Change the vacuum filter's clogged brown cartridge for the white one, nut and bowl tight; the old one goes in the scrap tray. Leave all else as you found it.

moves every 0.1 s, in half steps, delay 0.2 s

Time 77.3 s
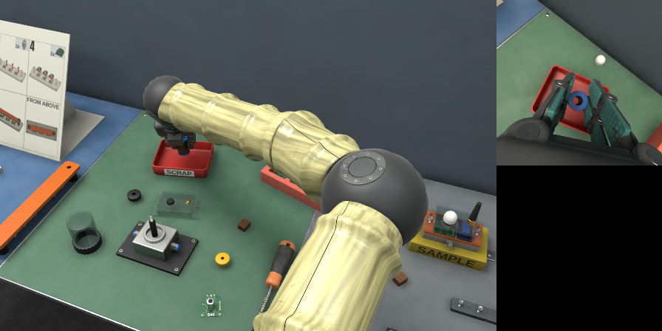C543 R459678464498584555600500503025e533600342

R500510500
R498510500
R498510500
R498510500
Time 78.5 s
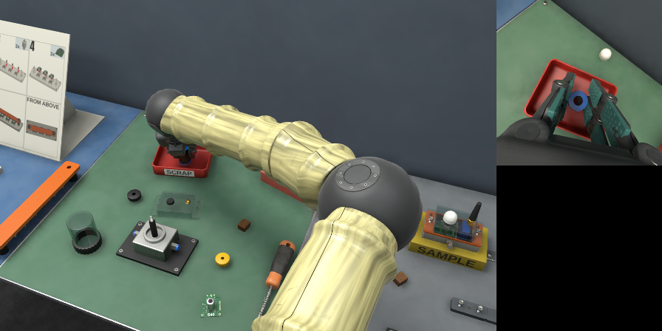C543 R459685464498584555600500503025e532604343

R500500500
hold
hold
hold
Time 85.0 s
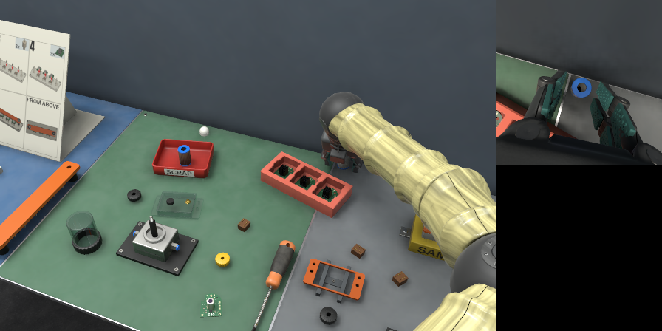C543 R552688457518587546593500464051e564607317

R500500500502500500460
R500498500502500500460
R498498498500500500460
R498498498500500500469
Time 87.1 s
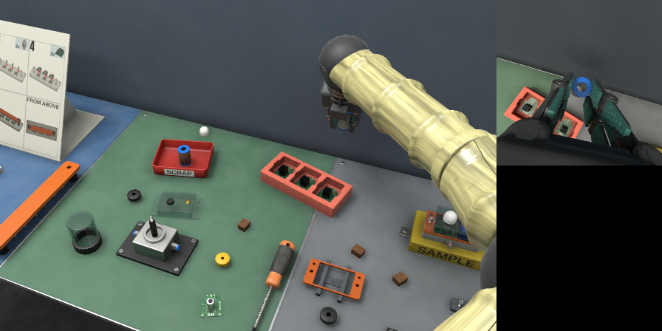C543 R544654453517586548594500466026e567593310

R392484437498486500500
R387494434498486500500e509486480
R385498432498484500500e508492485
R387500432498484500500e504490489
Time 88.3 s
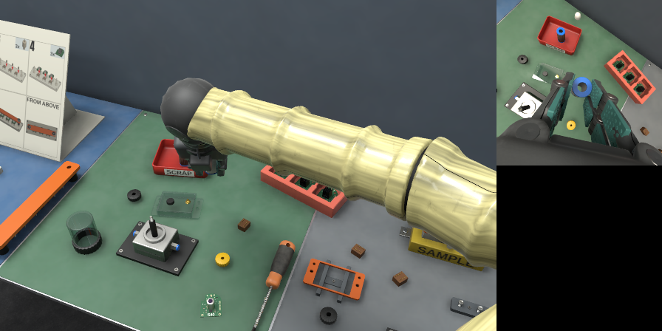C543 R474650410501586550600499499026e566582307

R410518449498488502500e472492530
R431526459498490500500e476500528
R454532472498494500500
R476536487
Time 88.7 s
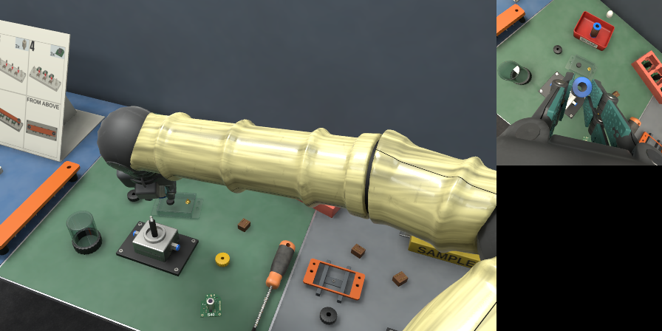C543 R455654398497587550600499508026e560580313

R491534495500498502500
R498520498
hold
hold
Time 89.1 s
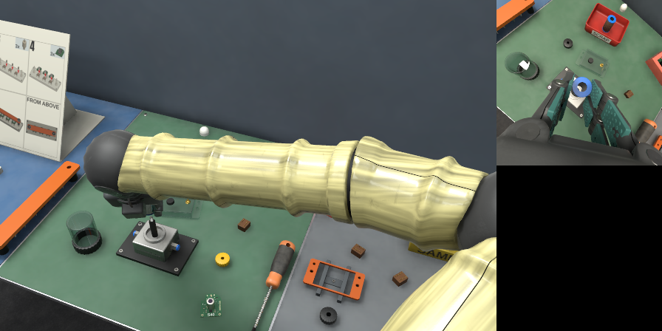C543 R452660396495587550600500510026e558582315

R500500500
R500504500
R500508500
R500510500
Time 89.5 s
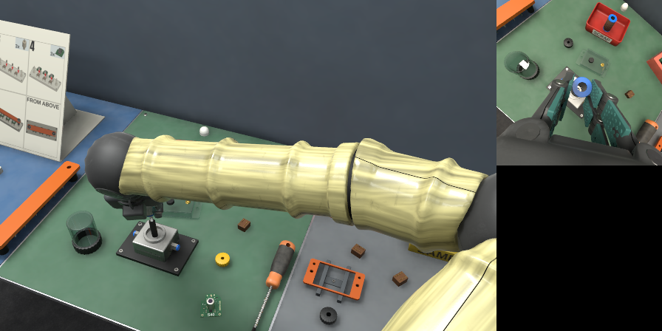C543 R452660396495587550600500510026e558582315

R500510500e501510504
R500510500e501510504
R500510500e499508504
R498510500
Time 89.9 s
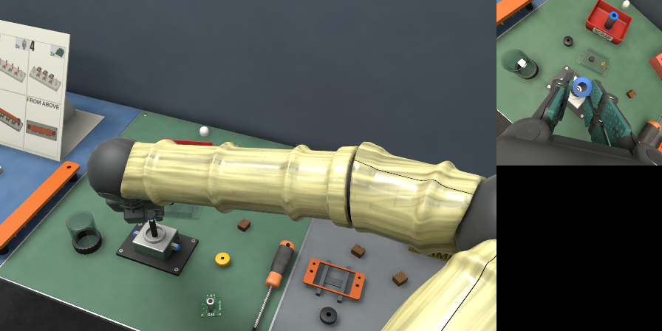C543 R452663396495587550600500510026e559583316

R498510500
R500512500
R500512500
R500510500
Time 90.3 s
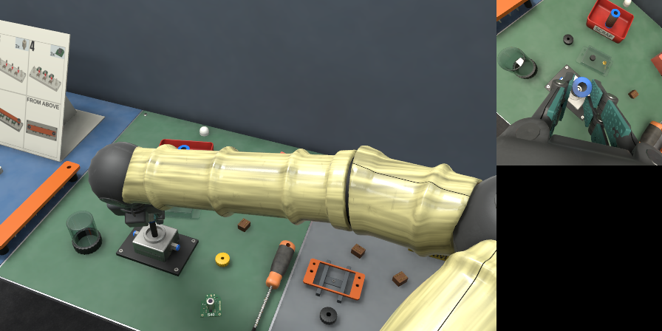C543 R452665396495587550600500510026e558584317

R498510500
R498510498
R500510498
R500510500
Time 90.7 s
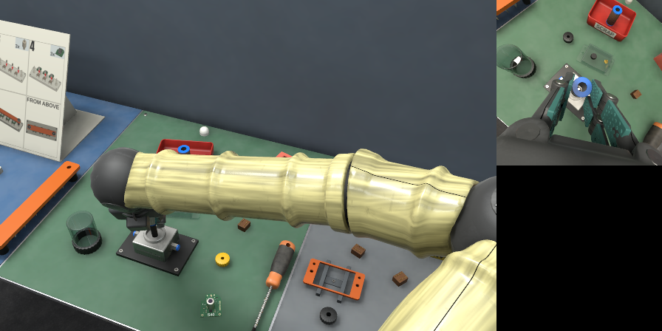C543 R452668396495587550600500510026e558585317

R500510500
R500510500e502510502
R498510500e501510504
R500510500e497508505
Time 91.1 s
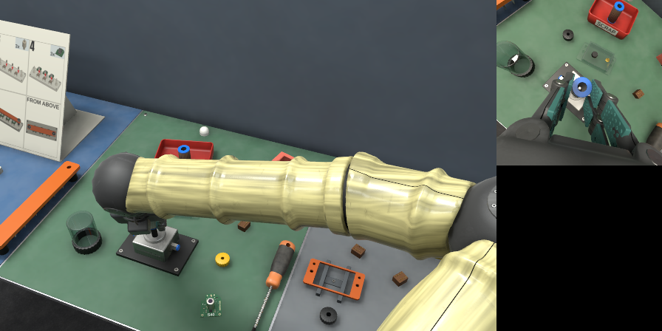C543 R452670396495587550600500510026e558587318

R500510500e498504502
R500512498e498504502
R498510498e497506505
R498510500e499508504
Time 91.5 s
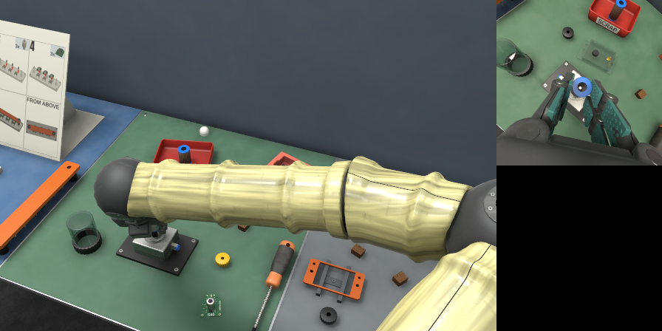C543 R452672396495587550600500510026e558588318

R500510500e497510505
R500510500
R500510500
R500510500
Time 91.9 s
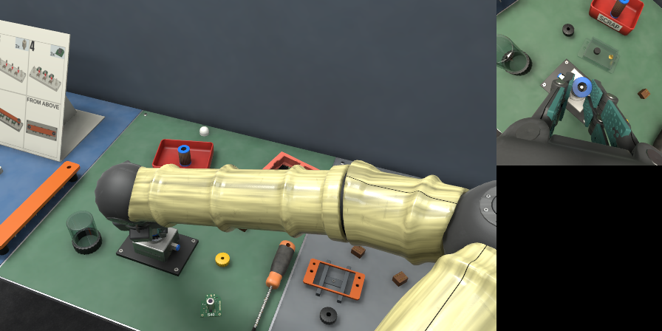C543 R452675396495587550600500510026e558590319

R498510498
R498510498
R500510500
R500510500
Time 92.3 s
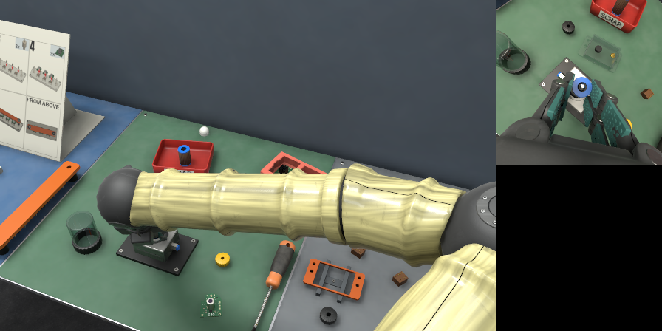C543 R452677396495587550600500510026e558590319

R500510500
R500514500
R500500500
hold
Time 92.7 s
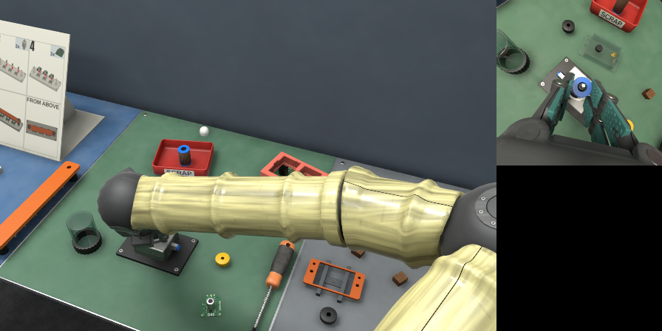C543 R452678396495586550600500510026e558591320

hold
hold
hold
hold
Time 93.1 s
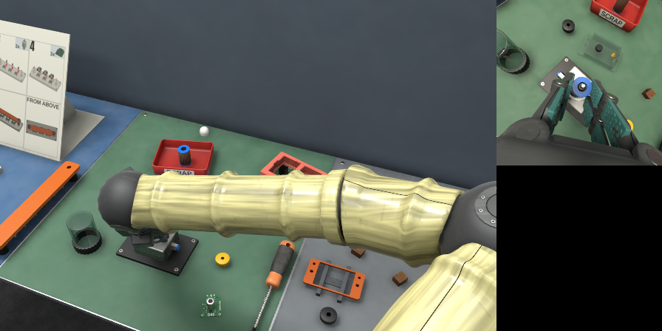C543 R452678396495587550600500510026e558590320

R498500500500500498521
hold
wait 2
R500488498
R499470494
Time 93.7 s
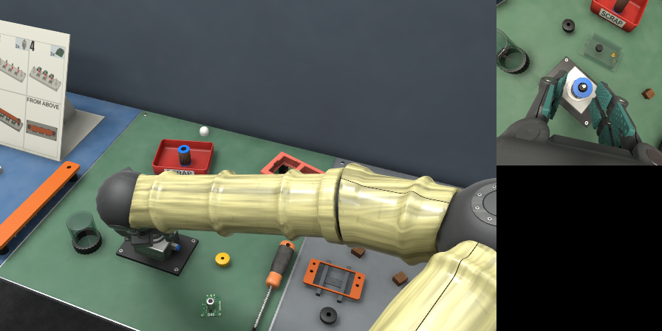C543 R452678396496587550600500510048e557590320

R501454492e508480485
R503446490e511478480
R513450490494502501503e511476478
R529462490488506500500e513480476
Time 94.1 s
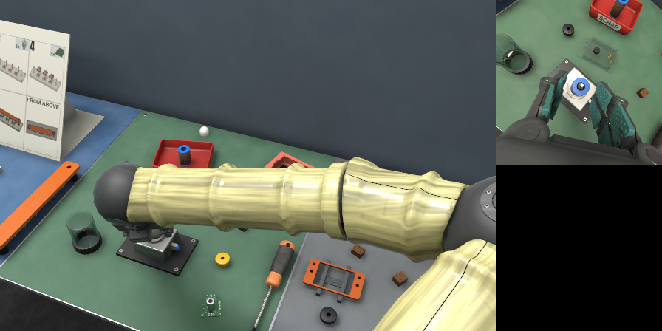C543 R452671395495587550600500510048e559586317

R549478491480510499505e518488473
R572492492471514498500e524496470
R588502491465516499506e526504470
R594508490462516500500e526510472
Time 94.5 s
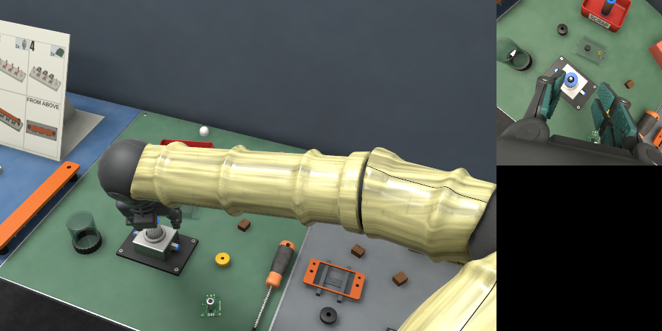C543 R460664393498592540600500504055e563583311

R586516492465516499503e519514481
R568528494470512500500
R548544495476508501500
R528560498482506501500
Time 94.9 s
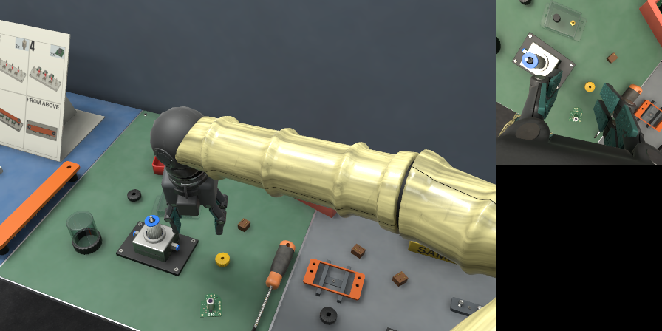C543 R479666391501599516600500493064e568586306

R514572498488504500500e497532519
R504576499492500499500e495534521
R500566498494500499500e495528519
R500548498496500501500
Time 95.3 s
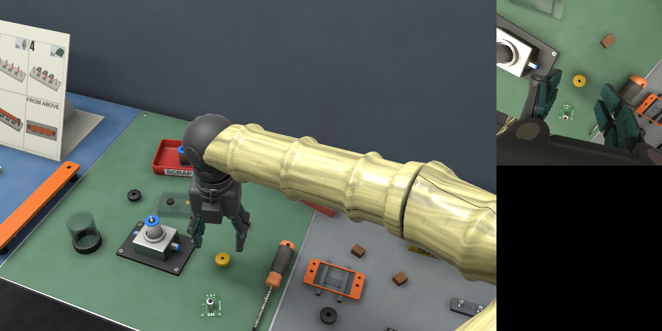C543 R484680391501600503599500489064e567592309

R500528500498500500500
R500512500
hold
hold
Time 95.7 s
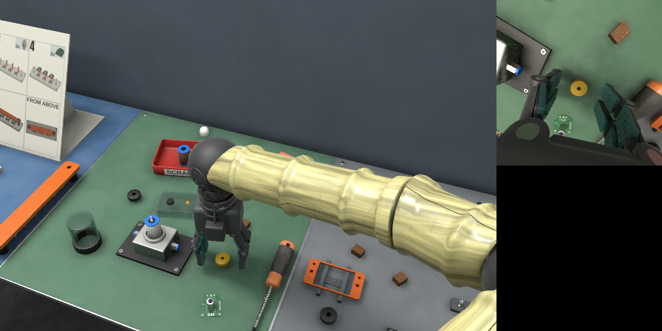C543 R485689391501600500599499489064e567595311

R498512498500500500488
R498524498500500500460
R500518498500500500460
R500506498500500500460
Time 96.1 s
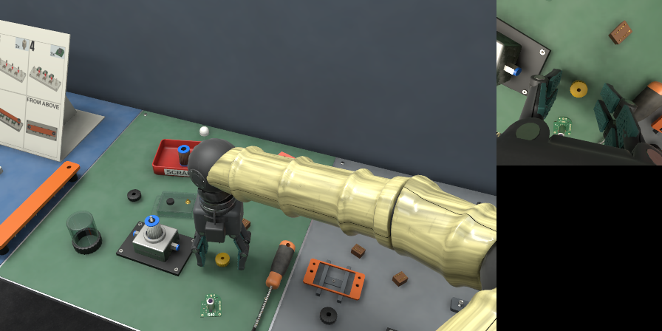C543 R484691390501600500599499489058e566596312

R498500498500500500474
hold
hold
hold
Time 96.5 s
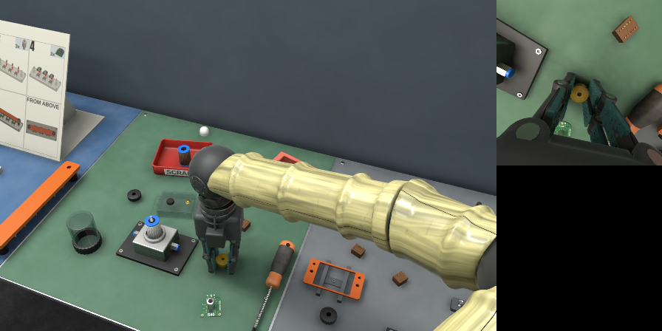C543 R484693390501600500599499489024e566596312

R500480500500498500500
R500458500500496500500e506492489
R498436500500494500500
R498424500500492500500
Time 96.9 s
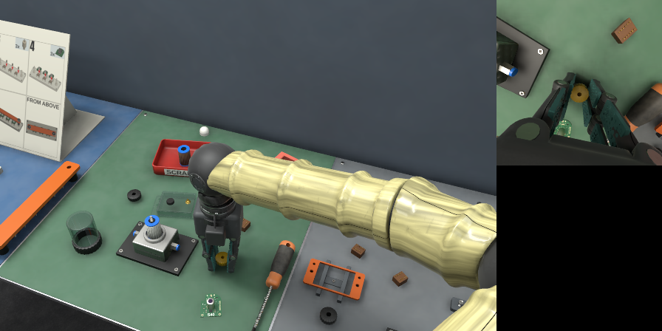C543 R484688390500600500600500491024e567595311

R498412500500490500500
R496410501500488500500e500468486
R488424502498488500500e493476497
R477444507498486500500e485480510
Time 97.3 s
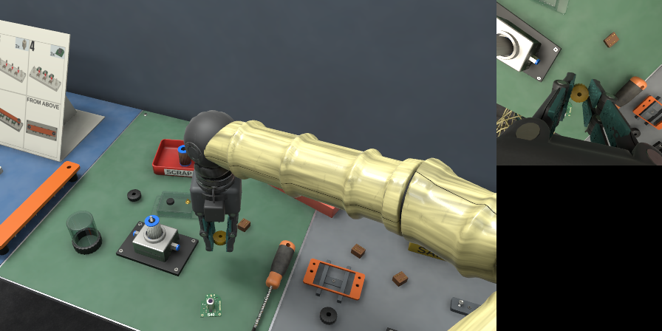C543 R484670390500600501600500498024e567588308

R459464512500482500500e475482524
R443480514500480498500e467486535
R424490519500474500500e453490549
R411498525500470500500e442492559
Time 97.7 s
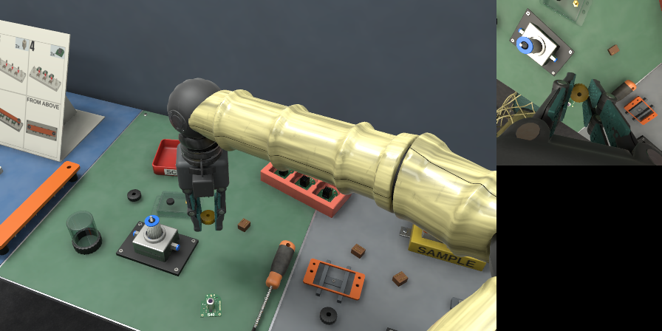C543 R476661392501600500599500511024e562584312

R411502525500470500500e440496559
R418502522500472500500e445500552
R436508515502478502500e459504538
R455518511502484502500e473508526
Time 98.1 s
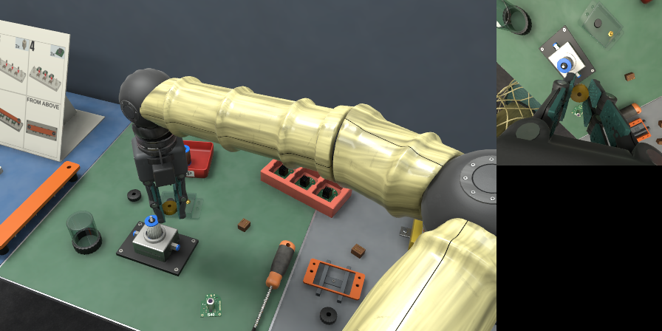C543 R458661398501600499594499533024e549583325

R477524505500488502500e486512516
R492524503500492500500e495514509
R498516500
hold
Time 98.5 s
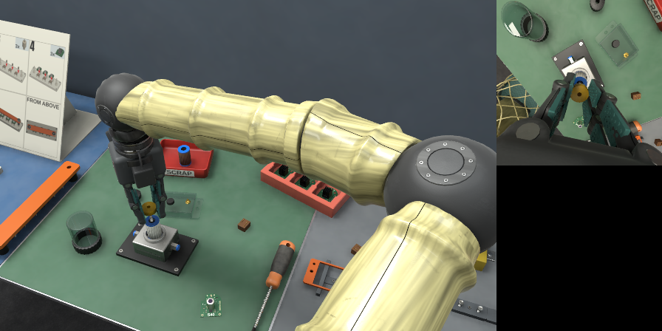C543 R451666399501600500591500542024e545585329

hold
hold
R500500500
R500502500
R500506500
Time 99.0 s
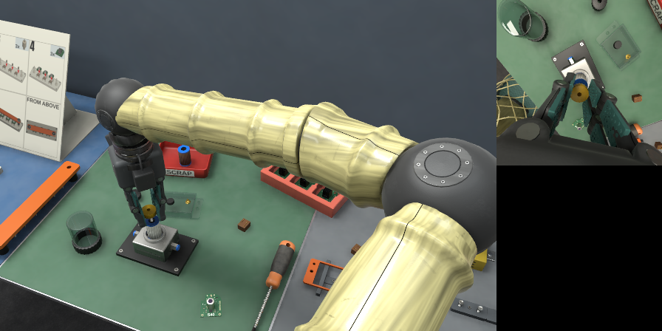C543 R451667399501600500591499542024e545585329

R500506500
R500506500
R500506500
R498508500
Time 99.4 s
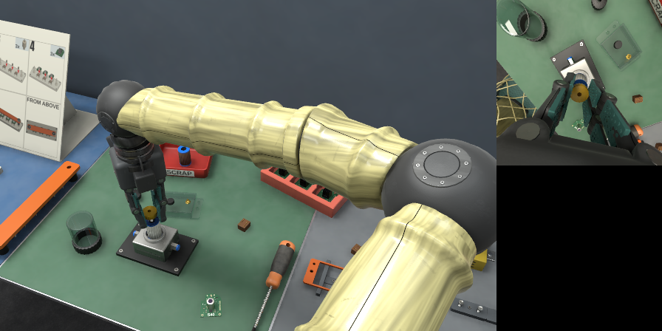C543 R451668399501600500591499542024e545586329

R498508500
R500508498
R500506498500500502500
R500506498
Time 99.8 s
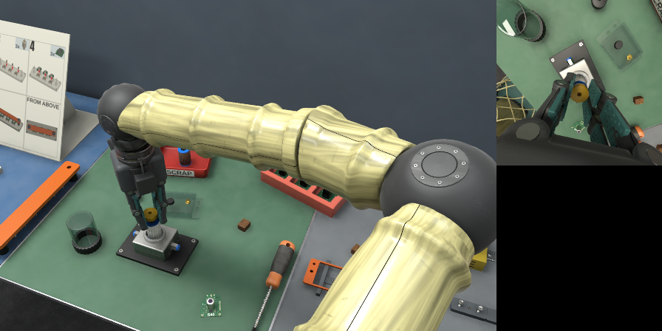C543 R451670400501600500591499542024e545586330

R500510498
R500512498
R500500500
hold
hold
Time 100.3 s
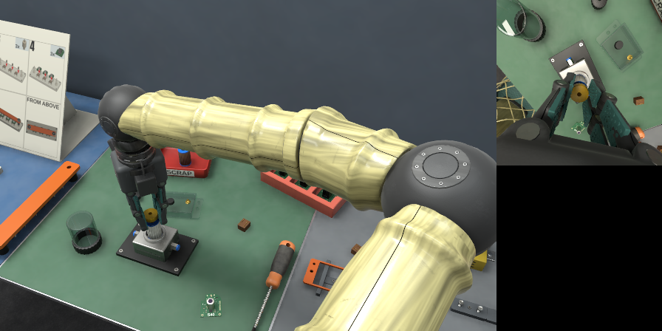C543 R451670400500600501591499542024e545586329

hold
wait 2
R498500498498544500500
R500502498498588500500e494484499
R500502498498602502500
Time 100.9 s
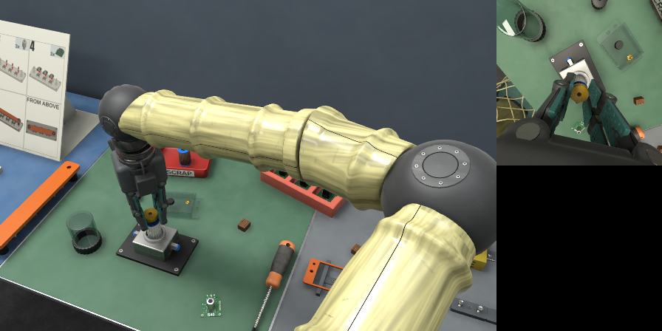C543 R451670400500600500595500530024e545585329

R500504498498602502500e494484499
R499504496498604500500
R499504496498604500500e492484499
R499504496498604500500
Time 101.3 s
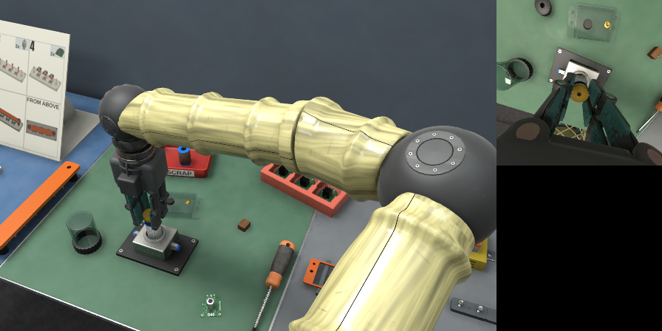C543 R451670400500600500589500454024e543580329

R499504496498606500500e490476497
R499504496498606500500
R499504496498606500500e487472496
R499504496498606500500e486476498
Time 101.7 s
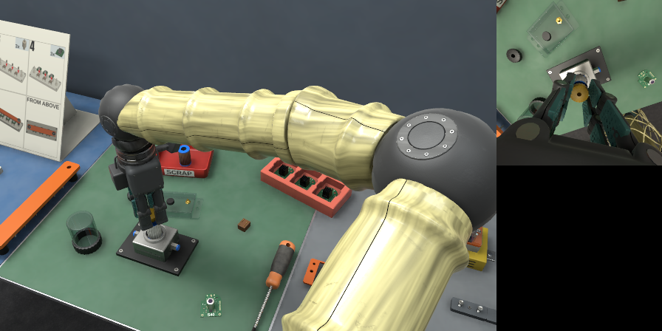C543 R451670400500600500529500404024e540574328

R499504496498604500500
R499504496498606500500e481470497
R499504496498606500500
R499504496498606500500e477468497
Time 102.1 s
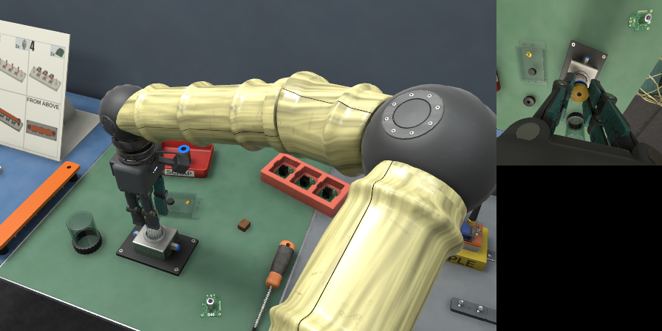C543 R452670400500600500452500412024e536568327

R499504496498604500500
R499502496498606500500e473466496
R499502496498608500500
R499500496498610500500e465460495
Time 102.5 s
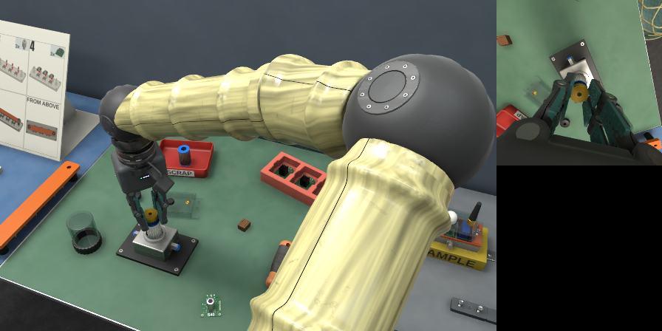C543 R452670400500600500404500473024e531560326

R499500496498610500500
R499498496498610500500e459456494
R499496496498610500500
R499496496498612500500e448454491
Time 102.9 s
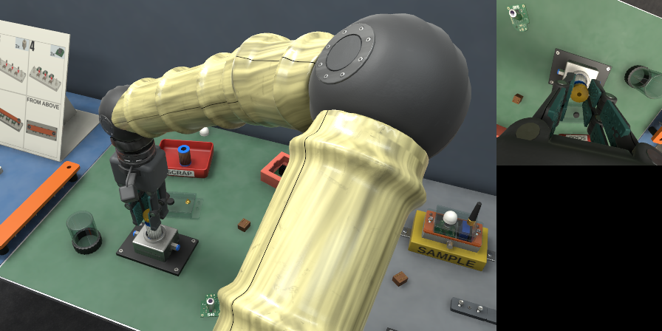C543 R452670399500600500415500553024e522550325

R497494496498612500500
R497494496498612500500e438454489
R497492496498610500500
R497490496498600500500e438458489
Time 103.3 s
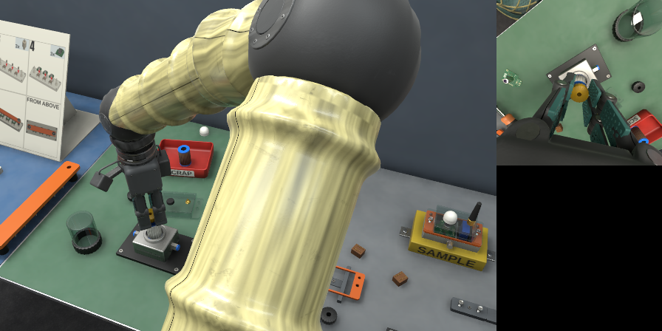C543 R452670399500600500484500599024e510540323

R497490496498560500500e463476493
Re487490496
R499490496500504500500
hold
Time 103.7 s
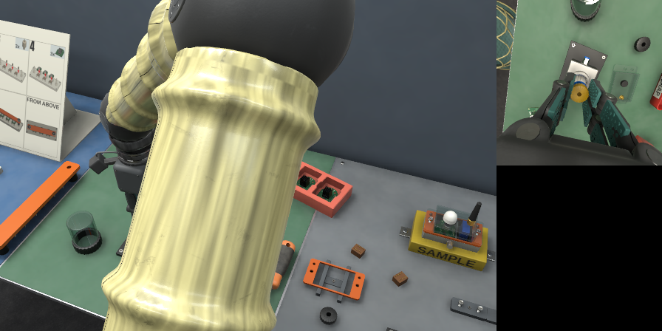C543 R452670399499600500530500595024e501535322

hold
R500498498500500500500
hold
hold
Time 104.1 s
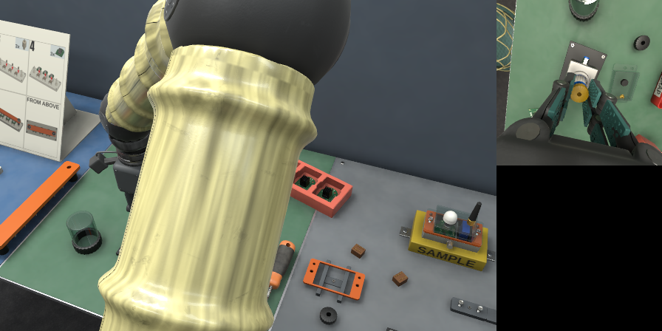C543 R452670399499600500532500595024e500534322

hold
R500500500500500500500
hold
hold
hold
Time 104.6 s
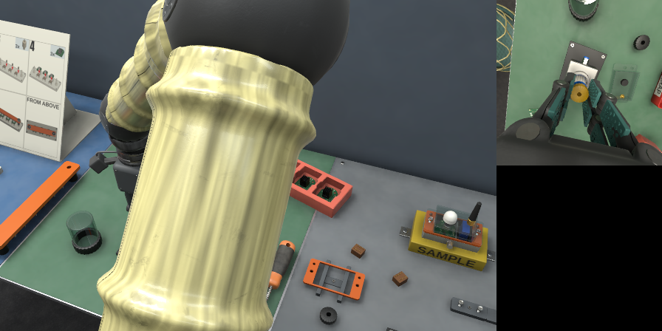C543 R452670399499600500532500595024e500535322

R500496498500454500513
R499492496500414500500e559530505
R500492498500434500500e549526505
R500498500500474500500
hold
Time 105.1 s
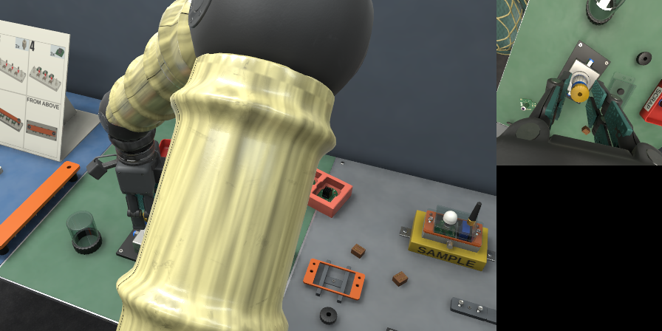C543 R452669399499600500494500600037e508538323

hold
hold
hold
hold
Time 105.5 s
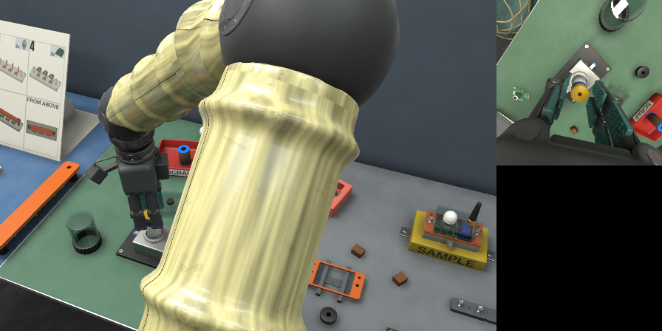C543 R452669399499600500489500599037e509539323

hold
R500500500500454500500
R500500500500408500500e554540508
R502502500500392500500e564550509
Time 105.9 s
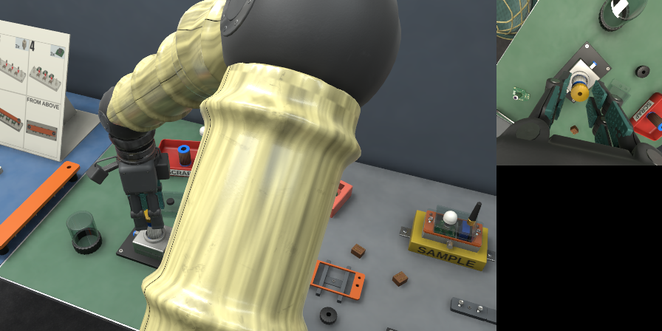C543 R452669399499600500485500599037e511540323

R502502500500390500500e558550510
R498500498500388500500e552550509
R498500500500390500500
R500502500500390500500e544548508
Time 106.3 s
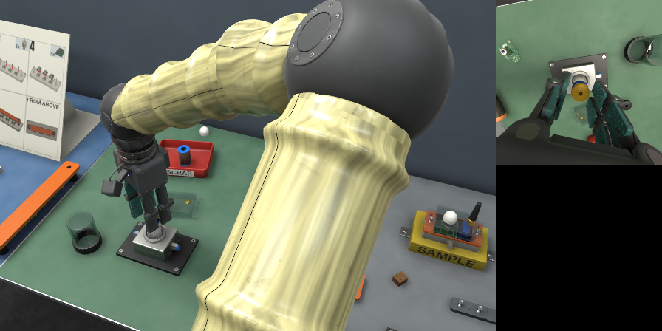C543 R452669399500600499417500556037e523551325

R500500500500390502500
R500502498500392502500e537544505
R498500498502394500500
R498502500502394500500e527540506
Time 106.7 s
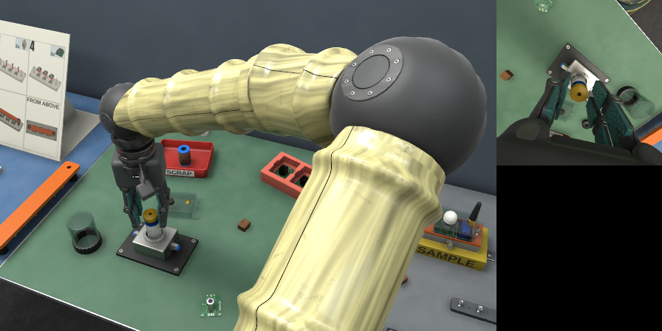C543 R452669399499600499403499476037e532561326

R498500500500394500500
R502502500500396500500e523538505
R500500500500394502500
R498502498500394502500e521534503
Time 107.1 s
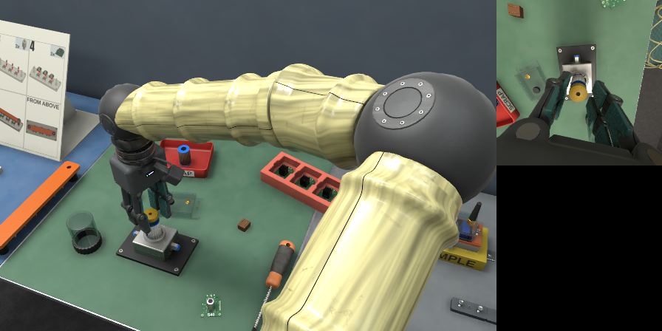C543 R452669399500600499450499414037e537569328

R498500500502396500500e519532503
R498502500502396500500
R500500500500394500500e515530504
R500500498500396500500
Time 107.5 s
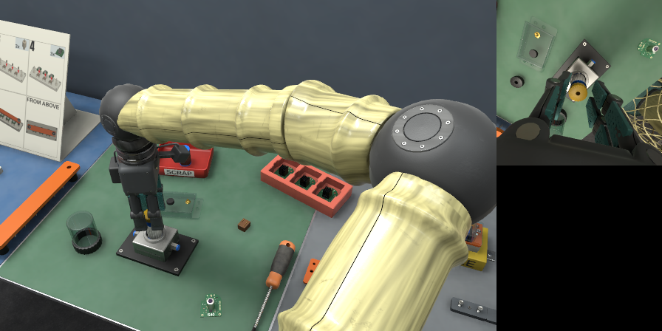C543 R451670399500600500527500404037e541575328

R500502500500396500500e512528502
R498500500500394502500
R500500500500394502500e512528502
R500500500502396500500
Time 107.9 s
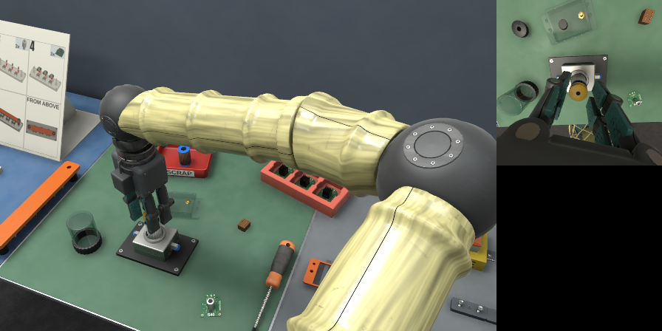C543 R451670399500600499588500452037e543581329

R500502498502398500500e508524503
R498502498500420500463
R498500500500494500500
R498498500500566500500e496488499
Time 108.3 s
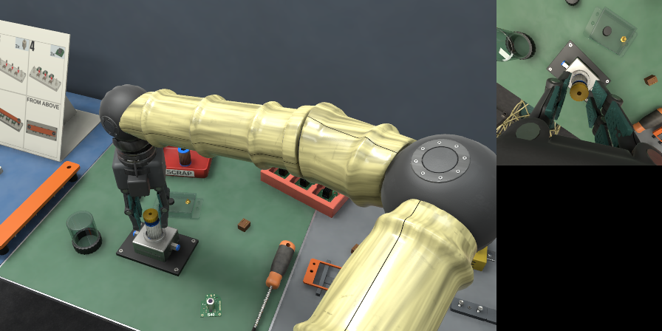C543 R452670399500600500596500526037e545586329

R498498498500598500500
R500498498498604500500e493480497
R500500500498604500500
R500500498500604498500e490476497
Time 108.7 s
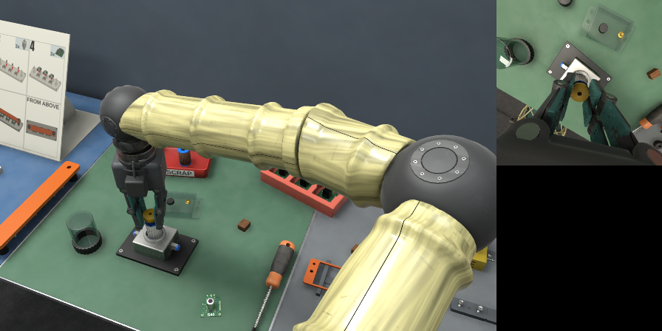C543 R451670399500600500598500481024e544583329

R500500498500604498500
R502500498498604500500e488474498
R502500498498602498500e490476497
R502500498498602498500
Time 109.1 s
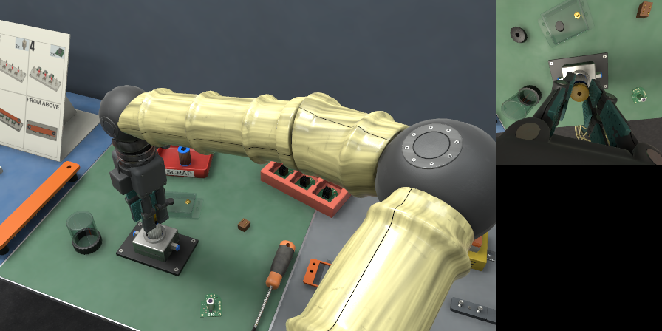C543 R451670399499600500556500417024e542577328

R502500498498602498500e484470498
R501500496498604498500
R501500496498604498500e481468497
R501500496498604498500
